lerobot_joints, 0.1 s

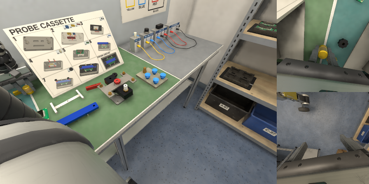R joints -5 122 8 114 -59 79 -79, 351 -370 206, 0 0 -100, 97 24 0, 110. L joints 96 118 -105 75 -90 79 -144, 121 701 20, 0 0 -100, -98 20 0, 27. Torso joints 397. Base. Head 36 46. Camera 105 48 421, 56 41 -72, 59 -80 0
{"right_j1.pos": -5.0, "right_j2.pos": 122.2, "right_j3.pos": 7.7, "right_j4.pos": 113.6, "right_j5.pos": -59.4, "right_j6.pos": 79.0, "right_j7.pos": -79.3, "right_grip.pos": 100, "left_j1.pos": 95.8, "left_j2.pos": 118.2, "left_j3.pos": -105.5, "left_j4.pos": 75.0, "left_j5.pos": -90.0, "left_j6.pos": 79.3, "left_j7.pos": -144.1, "left_grip.pos": 25, "t1.pos": 396.9, "forward.pos": 0.0, "left.pos": 0.0, "turn_left.pos": 0.0, "pan.pos": 36.4, "tilt.pos": 45.9}

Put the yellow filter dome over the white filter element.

{"right_j1.pos": -5.0, "right_j2.pos": 122.2, "right_j3.pos": 7.7, "right_j4.pos": 113.6, "right_j5.pos": -59.4, "right_j6.pos": 79.0, "right_j7.pos": -79.3, "right_grip.pos": 100, "left_j1.pos": 93.3, "left_j2.pos": 120.5, "left_j3.pos": -99.3, "left_j4.pos": 77.8, "left_j5.pos": -90.3, "left_j6.pos": 83.3, "left_j7.pos": -141.8, "left_grip.pos": 0, "t1.pos": 397.0, "forward.pos": 0.0, "left.pos": 0.0, "turn_left.pos": 0.0, "pan.pos": 36.3, "tilt.pos": 45.8}
